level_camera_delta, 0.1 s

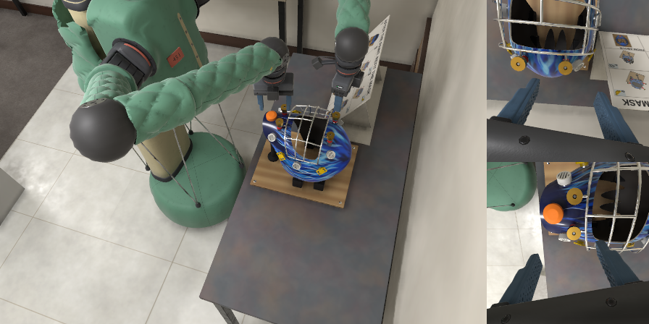R 1 961 792, 0 100 0, 99 0 -10, 70. L 203 960 805, -1 100 0, 46 0 89, 70. Base. Camera 2044, -8 85 53, 100 10 0

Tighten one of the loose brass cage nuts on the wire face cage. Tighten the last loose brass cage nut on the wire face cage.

R486473499500500500500 L513473501 B500500500
